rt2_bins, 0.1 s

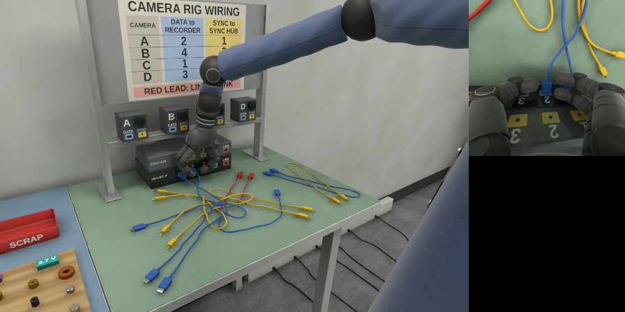R 951 -73 833, 11 16 -98, -6 99 15, 27, tips 0 -26 159, 15 24 160, -15 24 160. Base. Camera 63 336 1296, 78 -50 -38, -53 -85 2

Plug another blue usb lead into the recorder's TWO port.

0 125 128 130 128 128 128 208 128 128 128 128 128 128 128 128 128 128 128 128
